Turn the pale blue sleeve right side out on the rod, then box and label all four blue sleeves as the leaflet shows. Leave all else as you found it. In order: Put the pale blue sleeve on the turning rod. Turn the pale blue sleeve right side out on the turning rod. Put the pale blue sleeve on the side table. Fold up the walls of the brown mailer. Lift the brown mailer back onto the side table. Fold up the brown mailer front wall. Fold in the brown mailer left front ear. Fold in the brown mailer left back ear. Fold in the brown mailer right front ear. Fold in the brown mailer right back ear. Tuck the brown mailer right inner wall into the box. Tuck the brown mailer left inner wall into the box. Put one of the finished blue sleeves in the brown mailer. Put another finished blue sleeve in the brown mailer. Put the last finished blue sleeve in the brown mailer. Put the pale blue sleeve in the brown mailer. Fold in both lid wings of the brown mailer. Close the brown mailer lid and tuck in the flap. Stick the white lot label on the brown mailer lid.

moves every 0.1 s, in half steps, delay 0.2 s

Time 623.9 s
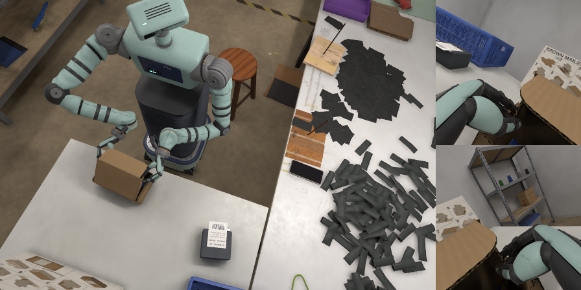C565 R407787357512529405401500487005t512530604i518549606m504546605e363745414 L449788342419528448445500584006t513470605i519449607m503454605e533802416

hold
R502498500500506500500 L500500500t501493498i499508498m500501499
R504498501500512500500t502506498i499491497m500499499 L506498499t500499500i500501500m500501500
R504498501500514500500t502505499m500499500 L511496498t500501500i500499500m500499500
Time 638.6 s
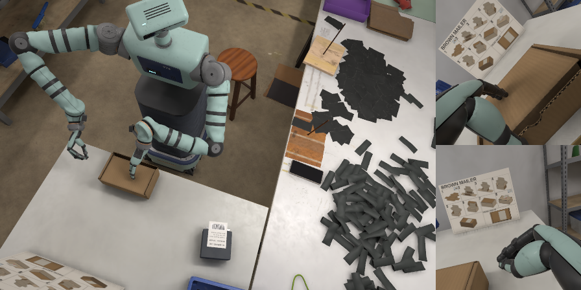C565 R389781360564552443433501426000t512539603i518542605m503543604e338714446 L441793356495599488534513593081t512509604i518410604m503403604e523773375

L502500502m501507501
Lm501508501
Li500502501m501509501
L502502500500502500500t500496501i500505501m500510501
L501504496498502500500
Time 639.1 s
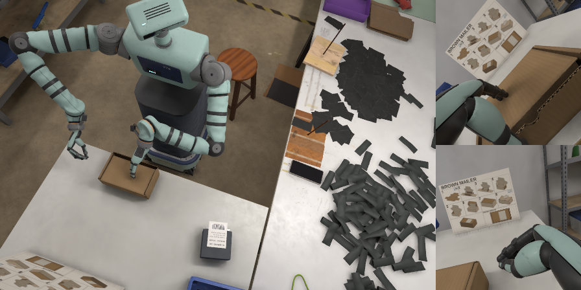C565 R389781360564552443433501426000t512539603i518542605m503543604e338714446 L441793356494599485533516593081t512509604i518411604m504406604e523773376

L501506494t500493501i500506501
L500506492498500502500i500507500m500508501
L500506492t500496499i500507500m500512501
L500506492500500502500t500497499i500506500m500508501
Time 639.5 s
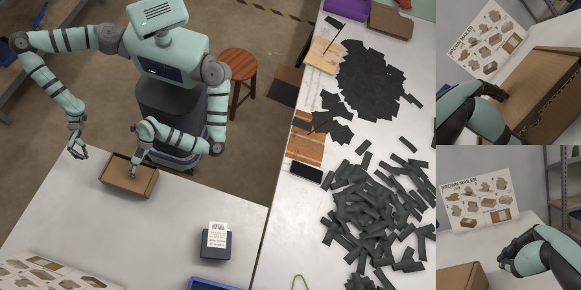C565 R389781360564552443433501426000t512539603i518542605m503543604e338714446 L441793355493598482534520592076t513502605i518416605m504412604e523773375

L500506492500500500500t500496500i500508501m500508501
L501506494500500500500t500500501m500507501
L501506494500500500500t500499501i500506501m500507501
hold
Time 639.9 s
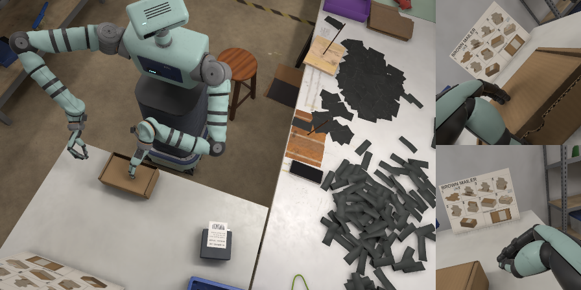C565 R389781360564552443433501426000t512539603i518542605m503543604e339715446 L440793353492598480534522591072t513504604i518422605m504417604e524772375

L501508496t500498500i500504500m500506500
hold
Lm500506501
L502508498
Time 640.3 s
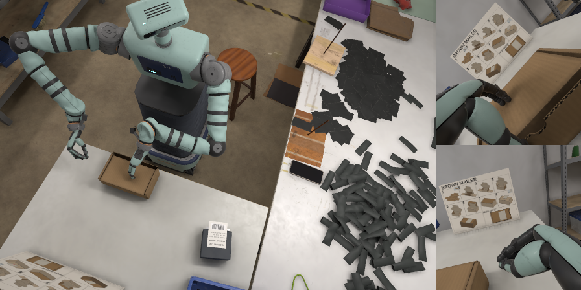C565 R389781360564552443433501426000t512539603i518542605m503543604e339715446 L440793353491597479534523591072t513507604i518424605m504420605e524772375

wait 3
L502512498
hold
L502514498t500493501i500504500m499502500
Lt500488502i500507501m499504501
R502498498 L502514498t500483502i500510500m500505500
Lt500483502m500506501
Li500511500
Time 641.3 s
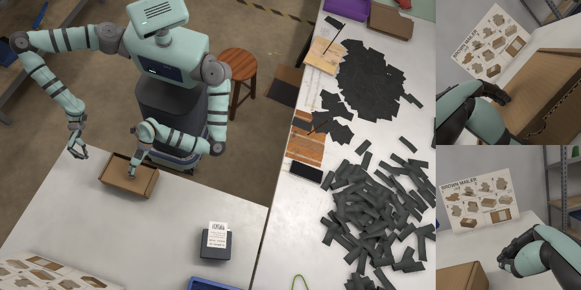C565 R389781360564552443433501426000t512539603i518542605m503543604e339715446 L440793353491597478534524591072t513506604i518424605m504420604e524772375

Lt501489500
hold
R510502510498506500500t504518491i498486493m501494497 Lm500506500
R531512535493518496500t505527484i497481489m501491495 L502514498504500499500t500489500i500512500m500507500
